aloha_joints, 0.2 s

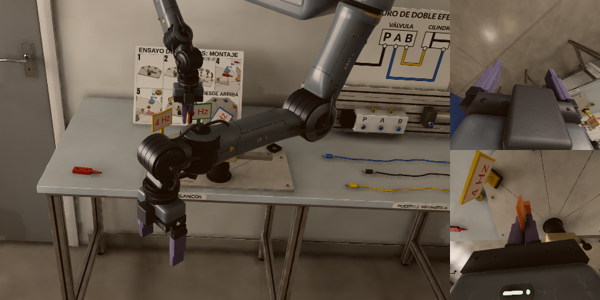R joints -2 73 -85 119 -4 -46 34, 48 -325 159, 0 0 -100, -84 54 0, 9. L joints 15 -2 -8 80 3 -95 5, 519 183 242, 0 0 -100, 0 -100 0, 94. Torso joints 786. Base. Camera 949 779 925, -60 -61 -53, -74 67 7
[0.267, -0.034, -0.136, 1.388, 0.044, -1.658, 0.096, 1.00, -0.036, 1.279, -1.491, 2.080, -0.065, -0.802, 0.590, 0.09, 0.786, 0.000, 0.000, 0.000]

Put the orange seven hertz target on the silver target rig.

[0.267, -0.034, -0.137, 1.389, 0.044, -1.658, 0.096, 1.00, -0.107, 1.221, -1.613, 2.088, 0.229, -0.854, 0.311, 0.04, 0.786, 0.000, 0.000, 0.000]
